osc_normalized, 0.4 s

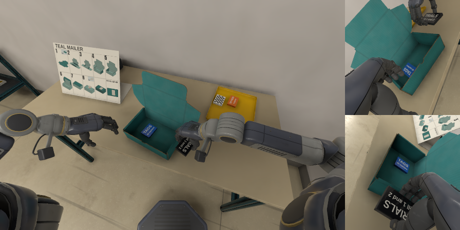R 366 -58 968, 0 -1 -100, 60 80 -1, 48, tips 15 15 124, 21 78 125, 4 78 125, -12 78 122, -28 74 109. L 367 262 1018, 7 -10 -99, -56 82 -12, 76, tips 15 -1 124, 21 -92 125, 4 -93 125, -13 -92 121, -28 -94 107. Base. Head 0 52. Camera 107 0 1492, 62 0 -79, 0 -100 0

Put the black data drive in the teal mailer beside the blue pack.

[0.429, 0.564, -0.025, 0.007, -0.001, -0.041, 0.32, 0.000, 0.000, 0.000, 0.000, 0.000, 0.000, 0.000, 0.000, 0.000, 0.000, 0.000, 0.000, 0.000, 0.000, 0.000, 0.000, 0.006, -0.001, 0.000, 0.000, 0.000, -0.59, 0.000, 0.000, 0.000, 0.000, 0.000, 0.000, 0.000, 0.000, 0.000, 0.000, 0.000, 0.000, 0.000, 0.000, 0.000, 0.000, 0.000, 0.000, 0.000, 0.000]
